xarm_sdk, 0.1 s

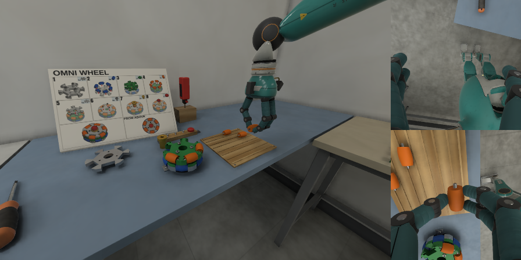R 347 -442 104, -4 0 -100, -97 24 4, 17, tips 0 -18 145, 12 16 147, -12 17 146. L 360 239 453, 0 0 -100, 0 -100 0, 126, tips 0 75 145, 12 -74 147, -12 -74 147. Base. Head -40 26. Camera 178 -59 269, 69 -58 -43, -64 -77 0
right.set_servo_cartesian([347.2, -442.0, 103.9, 177.6, -0.6, -104.0])
right.set_gripper_position(118)
right.move_thumb(0.0, -18.0, 144.9)
right.move_index(11.5, 16.5, 146.5)
right.move_middle(-11.5, 16.7, 146.0)
left.set_servo_cartesian([359.9, 239.5, 453.2, 180.0, -0.1, 0.1])
left.set_gripper_position(850)
left.move_thumb(0.0, 75.1, 145.4)
left.move_index(11.5, -74.1, 146.5)
left.move_middle(-11.5, -74.1, 146.5)
base.move(0.0, 0.0, 0.0)
head.move(-40.0, 25.7)

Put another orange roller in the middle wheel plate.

right.set_servo_cartesian([382.8, -399.3, 120.0, 170.7, -2.5, -119.9])
right.set_gripper_position(19)
right.move_thumb(0.0, -8.1, 140.7)
right.move_index(11.5, 8.3, 143.7)
right.move_middle(-11.5, 8.8, 143.3)
left.set_servo_cartesian([361.2, 239.4, 452.5, 180.0, 0.0, 0.1])
base.move(0.0, -0.1, 0.0)
